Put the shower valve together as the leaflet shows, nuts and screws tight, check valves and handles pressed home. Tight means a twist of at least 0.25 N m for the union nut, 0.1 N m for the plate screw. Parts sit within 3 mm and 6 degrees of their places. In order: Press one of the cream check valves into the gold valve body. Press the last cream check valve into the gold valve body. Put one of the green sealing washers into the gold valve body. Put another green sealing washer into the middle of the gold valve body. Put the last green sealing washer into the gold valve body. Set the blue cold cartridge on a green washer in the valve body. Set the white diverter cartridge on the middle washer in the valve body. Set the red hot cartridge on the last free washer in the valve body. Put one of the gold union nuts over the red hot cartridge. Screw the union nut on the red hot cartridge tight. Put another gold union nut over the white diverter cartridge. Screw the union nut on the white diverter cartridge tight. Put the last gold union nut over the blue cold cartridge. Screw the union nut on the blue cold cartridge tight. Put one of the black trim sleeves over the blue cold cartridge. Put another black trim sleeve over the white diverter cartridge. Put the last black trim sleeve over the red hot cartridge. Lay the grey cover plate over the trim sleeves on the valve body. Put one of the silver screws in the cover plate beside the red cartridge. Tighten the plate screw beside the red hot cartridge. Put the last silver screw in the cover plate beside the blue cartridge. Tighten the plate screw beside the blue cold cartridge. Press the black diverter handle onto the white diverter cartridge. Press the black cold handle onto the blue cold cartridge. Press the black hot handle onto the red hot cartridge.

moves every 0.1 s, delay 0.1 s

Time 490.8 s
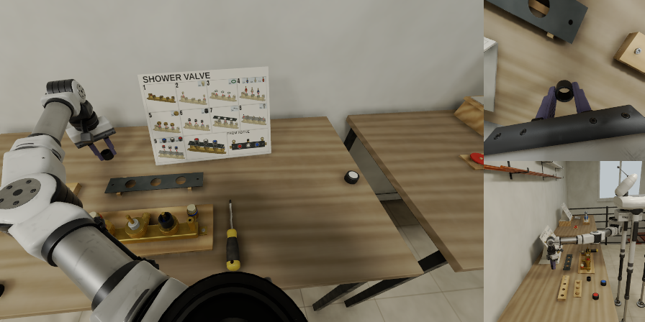C547 R386626377500600500427500432030e420571294 E494547

R517461474
R523469466
R527475460
R528477459
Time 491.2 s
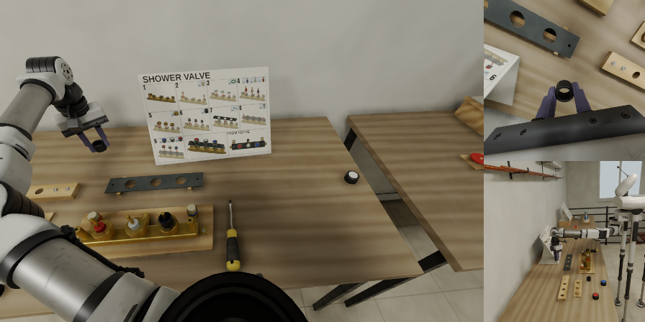C547 R392610368499600500427499432030e415563281 E494547

R529481457500501499500
R530485457500503499500
R531491457500506499500
R532495458499508499500
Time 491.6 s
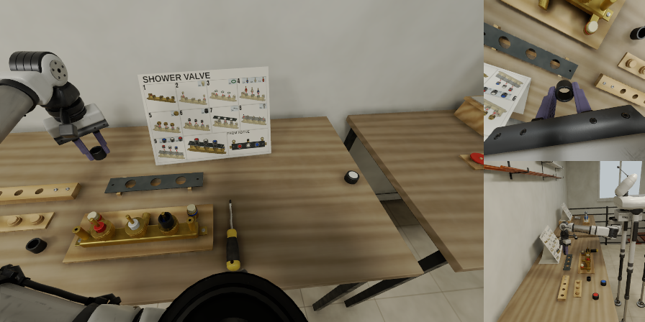C547 R402603353499600501426499433030e411558262 E494547

R532499457499510499500
R532500457499511499500
R532500457500511499500
R533500457499511499500
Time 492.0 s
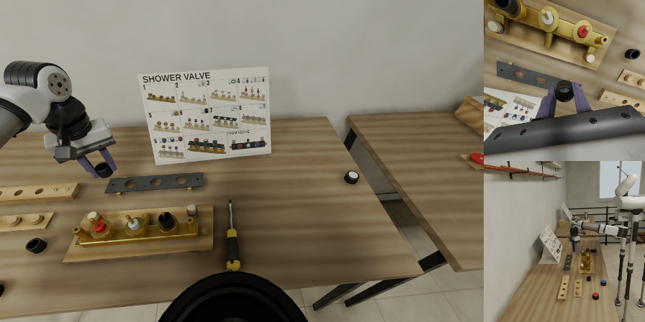C547 R416600334499600501418499443030e410558245 E494547

R534500457499510499500e507494460
R533502458500510499500e511487460
R527512466500508499500e509495466
R519523476500506499500
